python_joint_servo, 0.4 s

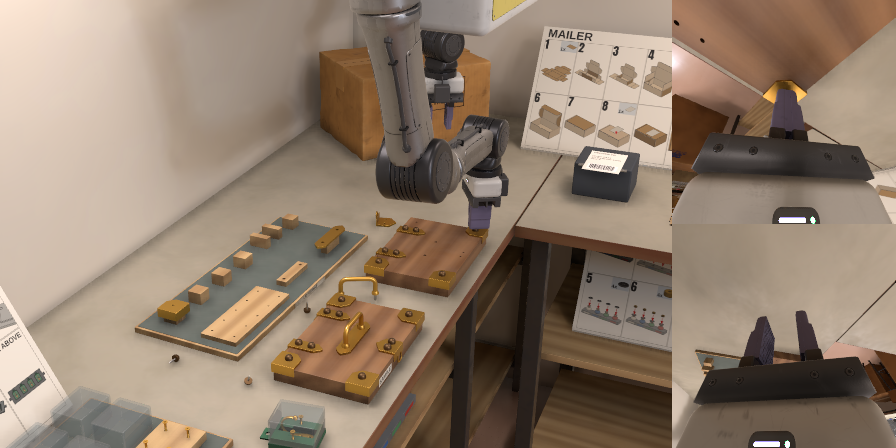R joints 29 79 -93 122 36 -48 -55, 197 -399 947, 0 0 -100, -86 -50 0, 30. L joints -5 -6 -89 81 -5 -86 -57, 9 -156 851, 1 0 -100, 55 -84 0, 0. Torso joints 587. Base. Camera -539 1464 1648, 42 -80 -43, -89 -46 -1
right.servo_j([0.498, 1.387, -1.624, 2.128, 0.622, -0.836, -0.964])
right.gripper.move(0.030)
left.servo_j([-0.086, -0.100, -1.558, 1.407, -0.094, -1.506, -0.995])
left.gripper.move(0.000)
torso.move(0.587)
base.move(0.000, 0.000, 0.000)

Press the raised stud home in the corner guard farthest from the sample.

right.servo_j([0.499, 1.388, -1.623, 2.131, 0.623, -0.838, -0.964])
left.servo_j([-0.085, -0.083, -1.556, 1.457, -0.089, -1.536, -1.002])
base.move(0.000, 0.000, -0.001)
